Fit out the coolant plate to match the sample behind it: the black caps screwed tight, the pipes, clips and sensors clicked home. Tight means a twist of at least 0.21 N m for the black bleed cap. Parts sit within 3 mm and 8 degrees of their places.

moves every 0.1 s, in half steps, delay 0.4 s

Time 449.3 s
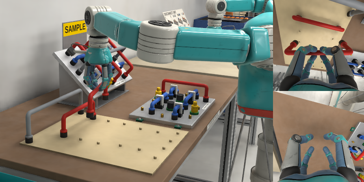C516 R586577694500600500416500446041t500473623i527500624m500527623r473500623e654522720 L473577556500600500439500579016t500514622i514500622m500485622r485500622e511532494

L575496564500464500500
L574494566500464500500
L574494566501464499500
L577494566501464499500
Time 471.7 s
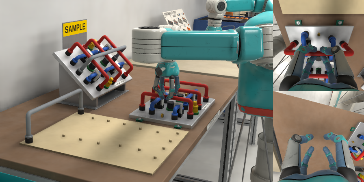C516 R586577694500600500416500446041t500473623i527500624m500527623r473500623e654522720 L527596588502600499407501464015t500514621i514500621m500485621r485500622e507539519

Li468503475m498533474r533503473
Li468503475m498533474r533503473
Li468503475m498533474r533503473
Li468503476m498532474r533503474
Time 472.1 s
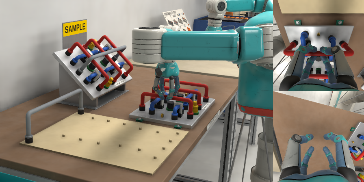C516 R586577694500600500416500446041t500473623i527500624m500527623r473500623e654522720 L527596588502600499407501464015t500514621i514500621m500485621r486500622e507539519

Li468503476m498532474r533503474
L501506499i468503476m498532475r533503474
L501502499i468503476m498532475r533503474
L501498499i468503476m498532475r533503474
L501496499i468503476m498532475r533503474
L501494499i468503476m498532475r533503474
L501492499i468503476m498532475r533503474
L501492499i468503475m498532474r533503473
L501490499i468503475m498532474r534503473
Li468503475m498532474r534503473
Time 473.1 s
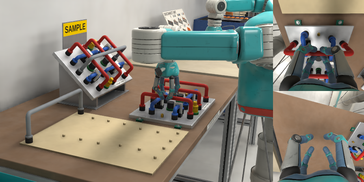C516 R586577694500600500416500446041t500473623i527500624m500527623r473500623e654522720 L527596588502600499407502464015t500514621i514500621m500485621r485500622e507539519

Lt499477484i468503475m498532474r534503473
Li468503475m498532474r534503473
Li468503475m498532475r534503473
Li468503475m498532475r534503473
Li468503475m498532475r534503473
Li468503475m498532474r534503473
Li468504475m498532474r534503473
L501492499i468504475m498532474r534503473
L501494499i468504475m498532475r534503473
L501498499t500482489i475502483m498526483r527502482
Lt500493497i490501495m499510495r510501495
L501498499t500501500i501500500m500499500r499500500
Lt500502500i502500500m500498500r498500500
Lt500503500i503500500m500498500r498500500
Lt500504500i503500500m500497500r497500500
Lt500508500i508500500m500492500r492500500
Lt500509501i510500501m500491501r491500501
Lt500506501i507500501
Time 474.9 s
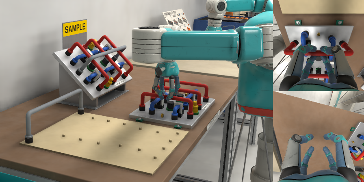C516 R586577694500600500416500446041t500473623i527500624m500527623r473500623e654522720 L527596588502600499407501464020t500516622i517500622m500483622r483500622e507539519

Lt500502501i503500501m500497501r497500501
hold
hold
L503482500
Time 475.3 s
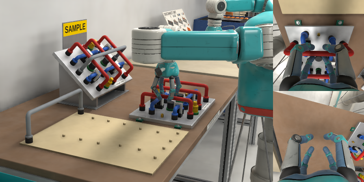C516 R586577694500600500416500446041t500473623i527500624m500527623r473500623e654522720 L527596588502600499407502464037t500526623i525500622m500475622r475500623e507539519

L503466500
L501456499
L500452497500502500500
L492448497500512500500
L482448492500522500500t500501500
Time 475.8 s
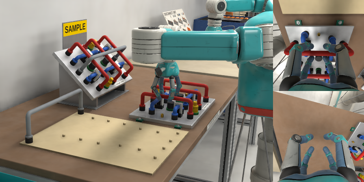C516 R586577694500600500416500446041t500473623i527500624m500527623r473500623e654522720 L527595588502600499407502464038t500526623i526500623m500474623r474500623e507539519

L467460484501530501500
L452476476500536500500i501500500r499500500
L442486471500538500500
L439492471500538500500m500499500
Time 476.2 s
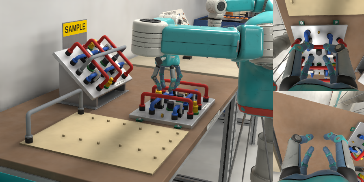C516 R586577694500600500416500446041t500473623i527500624m500527623r473500623e654522720 L526584588502600499405502470038t500526623i526500623m500474623r474500623e507532518

L438494469501538501500i501500500
L437494468501538501500t500501500i501500500r499500500
L433496466500538500500m500499500
L431498467500538500500
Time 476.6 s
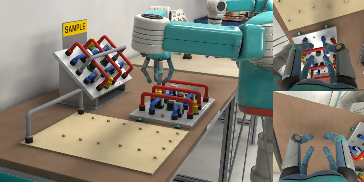C516 R586577694500600500416500446041t500473623i527500624m500527623r473500623e654522720 L515580583502600499400502496039t500526623i526500623m500474623r473500623e508531511

L431496467501538501500
L433494466501538501500
L434494468501538501500
L437496471500538500500
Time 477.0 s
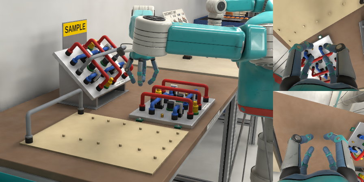C516 R586577694500600500416500446041t500473623i527500624m500527623r473500623e654522720 L501580576502600499403502524041t500527623i527500623m500473623r473500623e508532505

L439496474500538500500
L441496475501538501500
L444496472501538501500
L446494473500538503500
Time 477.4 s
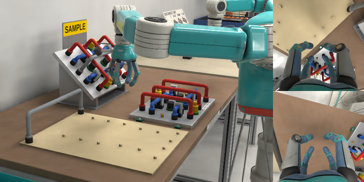C516 R586577694500600500416500446041t500473623i527500624m500527623r473500623e654522720 L486579570501600500413501550041t500527623i527500623m500473623r472500624e509532502

L452494476500538503500
L456494480500538500500
L460496482500538500500
L464496484501536501500
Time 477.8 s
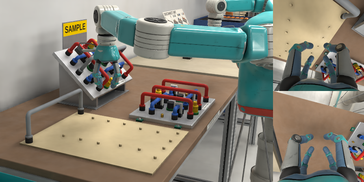C516 R586577694500600500416500446041t500473623i527500624m500527623r473500623e654522720 L475579565501600500428501569041t500527623i527500623m500473623r472500624e509532502

L472494487501530501500
L479492489501522501500
L486494493
L492494497
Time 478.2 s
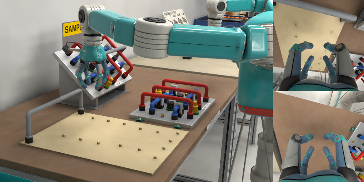C516 R586577694500600500416500446041t500473623i527500624m500527623r473500623e654522720 L464579561501600500450501586041t500527623i527500623m500473623r472500624e508532504

L496496498
L500496497
hold
hold
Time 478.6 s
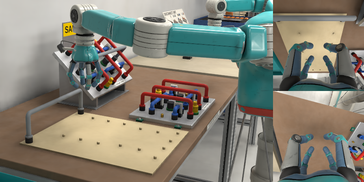C516 R586577694500600500416500446041t500473623i527500624m500527623r473500623e654522720 L459579559500600501465499594041t500527623i527500623m500473623r472500624e508532505

hold
L502496496 B500500499
R503496500 L502496493 B500500497
R507496502500502500500 L502496493 B500500493
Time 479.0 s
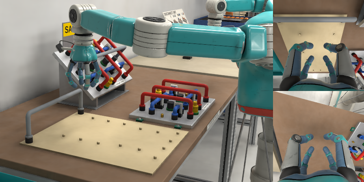C516 R586577694500600500416500446041t500473623i527500624m500527623r473500623e654522720 L459579558500600501464499593041t500527623i527500623m500473623r472500624e508532505

R513496502 L503496492 B500500489
R517498504500504500500 L505496488500498500500 B500500485
R518498503 L505496482500496500500 B500499482
R517498504500504500500 L506498476500496500500 B500499480
R511498504 L506498471500494500500 B500498479
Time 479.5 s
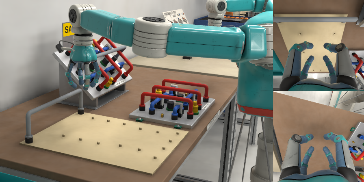C516 R588577695501600500415501447041t500473623i527500624m500527623r473500623e657521719 L458579559500600501465500594041t500527623i527500623m500473623r472500624e507532505

R508496503 L507496462500492500500 B500497478
R508496503 L508496458500492500500 B500496478
R508498503 L508498455500492500500 B500495477
R507498502 L508498455500492500500 B500494477
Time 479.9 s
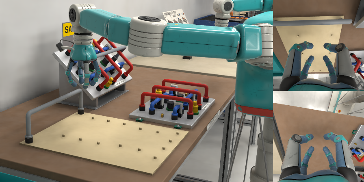C516 R597577697501600500411501454041t500473623i527500624m500527623r473500623e668520716 L458579562500600500468500595041t500527623i527500623m500473623r472500624e504532507

R505498503500502500500 L508496455500492500500 B500493478
L508496455500492500500 B500493479
R501496501500500500500 L508496455500492500500 B500492480
R501496501 L510498460500492500500 B500491481
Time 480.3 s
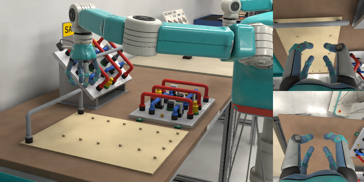C516 R604577698500600500409500459041t500473623i527500624m500527623r473500623e675519712 L458579563500600500468500595041t500527623i527500623m500473623r472500624e501531506

R499498501500498500500 L509498462500494500500 B500490483
R497498503 L508496466500494500500 B501490486
R494498502500498500500 L506496468500494500500 B501489489
R493498501501498501500 L504498475500496500500 B501488494
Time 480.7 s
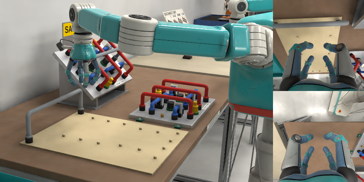C516 R613577699501600500406500466041t500473623i527500624m500527623r473500623e685519707 L458578563500600500468500595041t500527623i527500623m500473623r472500624e499530503

R490496498501496501500 L507498478500496500500
R490496498 L505496482
R492498499500498500500 L502496487500498500500
R494498500 L502498493
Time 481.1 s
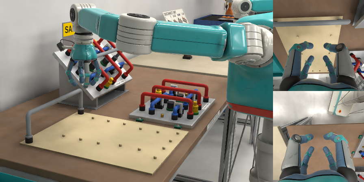C516 R615577699501600500405500467041t500473623i527500624m500527623r473500623e688520705 L458579561500600500467500594041t500527623i527500623m500473623r472500624e498529500

R497496500
hold
R500496500500498500500 L500496497
L500496497
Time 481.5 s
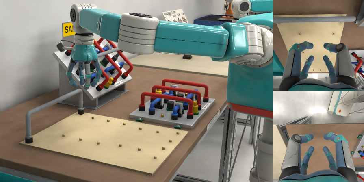C516 R614577699500600500406500466041t500473623i527500624m500527623r473500623e686521706 L459578559500600500466500594041t500527623i527500623m500473623r472500624e499529498

hold
hold
L482498500 B500500500
L459500499
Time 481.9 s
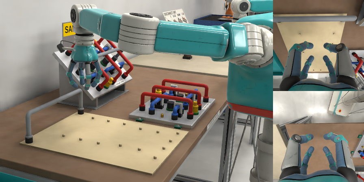C516 R614577699500600500406500465041t500473623i527500624m500527623r473500623e686521706 L459579558500600500465500594041t500527623i527500623m500473623r472500624e499529498

L443500499
R500498500 L431502500
L426510501
L432518499
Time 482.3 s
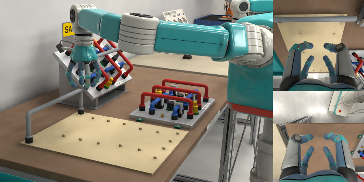C516 R614577699500600500406500465041t500473623i527500624m500527623r473500623e686521706 L458579558500600500465500594041t500527623i527500623m500473623r472500624e499529498

R501496499 L456532499499498501500
L479544500
L494540500
L500526497
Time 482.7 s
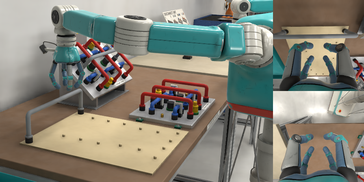C516 R614577699500600500406500466041t500473623i527500624m500527623r473500623e686521706 L443580559501600500466500594041t500527623i527500623m500473623r472500624e496532509

L501510499
hold
hold
hold
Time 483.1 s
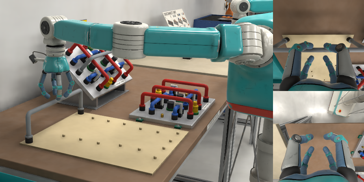C516 R614577699500600500406500466041t500473623i527500624m500527623r473500623e686521706 L437590559500600500465501594041t500527623i527500623m500473623r472500624e494537515

L503500497
L503502495t500496500i496500500m500504500r505500500
Lt500488500i488500500m500512500r513500500
Lt500488500
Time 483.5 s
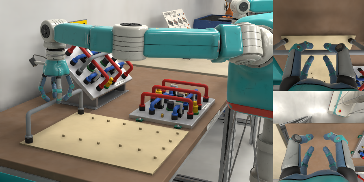C516 R614577699500600500406500466041t500473623i527500624m500527623r473500623e686521706 L437591559500600500465500594041t500527623i527500623m500473623r472500624e494537515

Lt500489500i489500500m500512500
Lt500493496i489500495m500511495r512500494
R503496497 L501496501t500484490i477500486m500523485r525500484
Lt500477483i469500476m500532475r533500474
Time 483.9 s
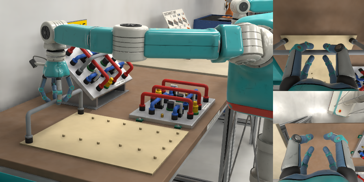C516 R614577699500600500406500465041t500473623i527500624m500527623r473500623e686521706 L437592558500600500465500594034t500523623i524500623m500476623r476500624e495537514

Lt500479486i471500479m500529479r531500478
Lt500477484i469500475m500532476r533500474
Lt500477484i468500475m500532475r534500474
Lr534500473
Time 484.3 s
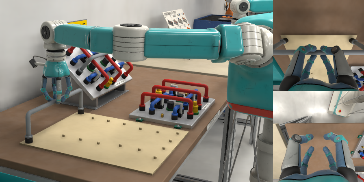C516 R614577699500600500406500465041t500473623i527500624m500527623r473500623e686521706 L437592558500600500465500594018t500516623i516500622m500484623r484500623e495537514

Lm500532474
L501492499
L501488499
L503480500
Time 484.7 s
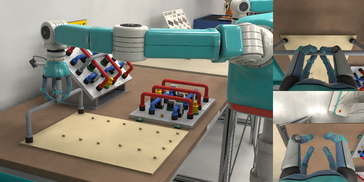C516 R614577699500600500406500465041t500473623i527500624m500527623r473500623e686521706 L437592558500600500465500594016t500514622i514500621m500485622r485500622e495537514

L503474500
L501464499
L501454499
L501446499
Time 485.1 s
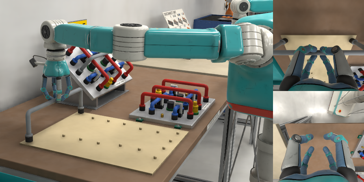C516 R614577699500600500406500465041t500473623i527500624m500527623r473500623e686521706 L437591558500600500465500594015t500514622i514500621m500485621r485500622e495537514

L503442497
L504436496
L509434495
L526442490
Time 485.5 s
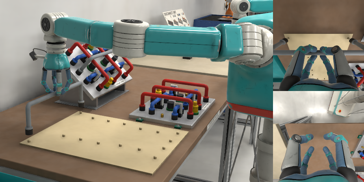C516 R614577699500600500406500465041t500473623i527500624m500527623r473500623e686521706 L437583559500600500465500594015t500514622i514500621m500485621r485500622e495533514

L549454486
R501496499 L568472480
L579488478
L588496479
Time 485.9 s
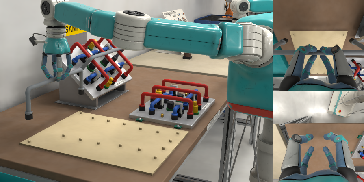C516 R614577699500600500406500465041t500473623i527500624m500527623r473500623e686521706 L439570558500600500465500594015t500514621i514500621m500485621r485500622e496527512

L592496486
L590496506
L587496530
L582496550
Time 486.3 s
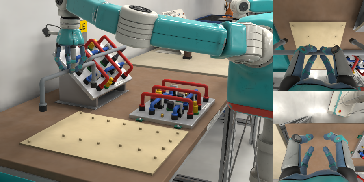C516 R614577699500600500406500465041t500473623i527500624m500527623r473500623e686521706 L453566554499600499465500594015t500514621i514500621m500485621r485500622e500525497

L580494563
L578496567
L579496569e483498541
L579496569
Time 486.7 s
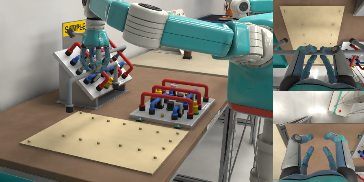C516 R614577699500600500406500465041t500473623i527500624m500527623r473500623e686521706 L472566556499600500465500594015t500514621i514500621m500485621r485500622e503523492

L579496569
L579498569
L577498569501500499500
L574498568i468501475m499532475r533501473
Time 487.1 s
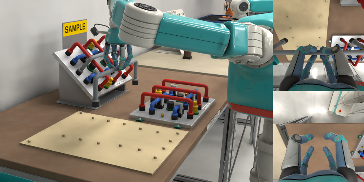C516 R614577699500600500406500465041t500473623i527500624m500527623r473500623e686521706 L487566569500600500465500594015t500514621i514500621m500485621r485500622e500523498

L574496568t500477484i468501475r533501474
L575496564i469501475r533501474
L573498561i469501475m499532475r533501473
L567498558i469501475m499532475r533501473
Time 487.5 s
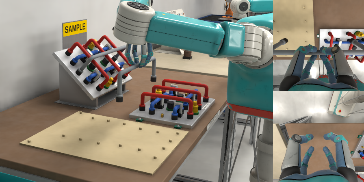C516 R614577699500600500406500465041t500473623i527500624m500527623r473500623e686521706 L504566583500600500465500594015t500514621i514500621m500486621r486500622e496524513

L563498556i469501475m499532475r533501473
L560498553i469501475m499532475r533501473
L558498550i469501475m499532475r533501473
L551508543i469501475m499532475r533501473
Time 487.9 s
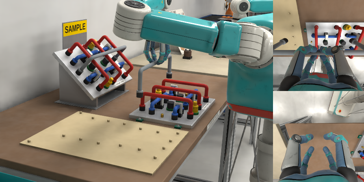C516 R614577699500600500406500465041t500473623i527500624m500527623r473500623e686521706 L521566599500600500465500594015t500514621i514500621m500486621r486500622e496524535

L542522532i469501476r533501474
L526536517i469502476r533501474
L511546506i469502476m499532476r533502474
L504546502i469502475m499532475r533502473e497520500
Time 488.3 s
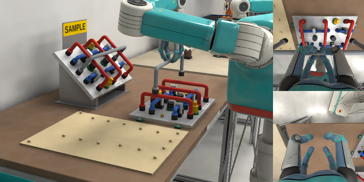C516 R614577699500600500406500465041t500473623i527500624m500527623r473500623e686521706 L534567610500600500465500594015t500514621i514500621m500486621r486500622e499524549

Re500496500 L503540500i469502475m499532475r533502473
L501532499i469502476m499532476r533502474
L501524499i469502476m499532476r533502474
L500518497i469502476m499532476r533502474
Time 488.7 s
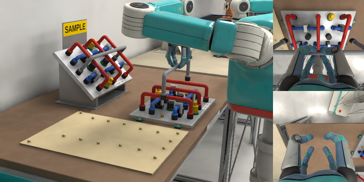C516 R614577699500600500406500465041t500473623i527500624m500527623r473500623e686522706 L539576614500600500465500593015t500514621i514500621m500486621r486500622e499528553

L500508500i469502476m499532476r533502474
Li469502475m499532475r533502473
L500498497i469502475m499532475r533502473
Li469502475m499532475r533502474
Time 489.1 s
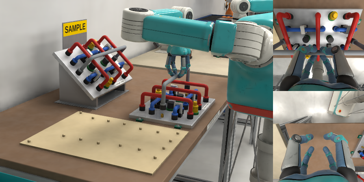C516 R614577699500600500406500465041t500473623i527500624m500527623r473500623e686521706 L539583614500600500464500593015t500514621i514500621m500486621r486500622e499531553

L501496499i469502475m499532475r533502474
Li469502475m499532475r533502474
Li469502476m499532476r533502474
L501496499i469502476m499532476r533502474
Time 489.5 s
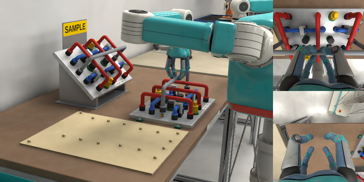C516 R614577699500600500406500465041t500473623i527500624m500527623r473500623e686521706 L539584614500600500465500593015t500514621i514500621m500486621r486500622e499532553

L501498499500500503500i469502475m499532475r533502474
L503500497t500477483i469502475m499532475r533502474
L503500497500502503500i469502476m499532476r533502474
L500500497i469502476m499532476r533502474
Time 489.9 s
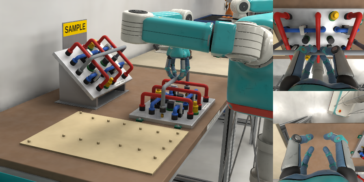C516 R614577699500600500406500465041t500473623i527500624m500527623r473500623e686521706 L539584614500600500465500593015t500514621i514500621m500486621r486500622e499532553

L500502500t500477484i469502476m499532475r533502474
L500504500i469502476m499532475r533502474
L501502499i469502476m499532475r533502474
L501502499i469502476m499532475r533502474
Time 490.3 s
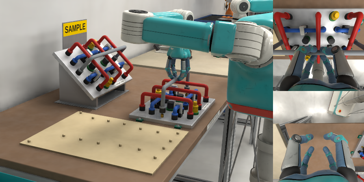C516 R614577699500600500406500465041t500473623i527500624m500527623r473500623e686521706 L539585613499600500465500594015t500514621i514500621m500486621r486500622e499532553

L501502499i469502476m499532475r533502474
L501502499i469502476m499532475r533502474
Li469502476m499532475r533502474
Li469502476m499532475r533502474
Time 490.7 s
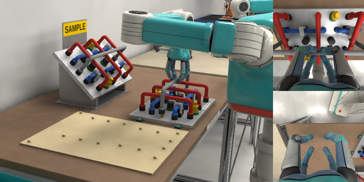C516 R614577699500600500406500465041t500473623i527500624m500527623r473500623e686521706 L539586614498600500465500594015t500514621i514500621m500486621r486500622e499532553

Li469502476m499532475r533502474
Li469502476m499532475r533502474
Li469502476m499532475r533502474
L499500499i469502476m498532475r533502474
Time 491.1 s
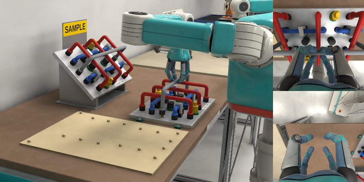C516 R614577699500600500406500465041t500473623i527500624m500527623r473500623e686521706 L539587614498600500465500594015t500514621i514500621m500486621r486500622e499533553

L499502499i469502475m498532475r533502473
L500504497i469502476m498532475r533502473
L500504497i469502476m498532475r533502473
L500504497i469502476m498532475r533502473
L499504496i469502476m498532475r533502473
L499506496i469502476m498532475r533502473
L499506496i469502476m498532475r533502473
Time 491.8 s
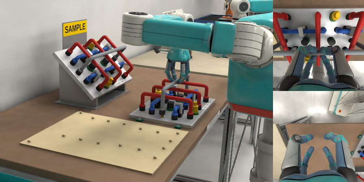C516 R614577699500600500406500465041t500473623i527500624m500527623r473500623e686521706 L539588614498600500465499594015t500514621i514500621m500486621r486500622e499533554

L499508496i469502476m498532475r533502473
L501502499i469502476m498531475r533502474
L501502499i469502476m498532475r533502474
L501504499i469502476m498531475r533502474
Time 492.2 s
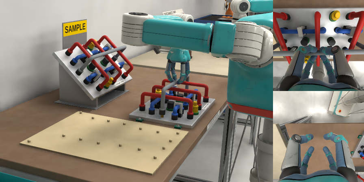C516 R614577699500600500406500465041t500473623i527500624m500527623r473500623e686521706 L539588614498600500465499594015t500514621i514500621m500486621r486500622e499533554

L501506499i469502476m498531476r533502474
Li469502476m498531476r533502474
L501506499i469502476m498531476r533502474
Li469502476m498531476r533502474
